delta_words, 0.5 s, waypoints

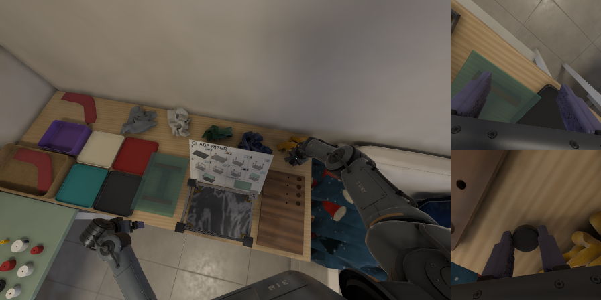R 413 993 333, 0 100 0, -55 0 83, 36. L -421 823 -38, 0 100 0, -96 0 -30, 94. Base. Head -17 68. Camera 1027, 0 92 38, 100 0 0

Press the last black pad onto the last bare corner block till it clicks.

R left 83 up 122 near 63 cw 6 close 9 L right 1 away 1 tipaway 0 B500500500
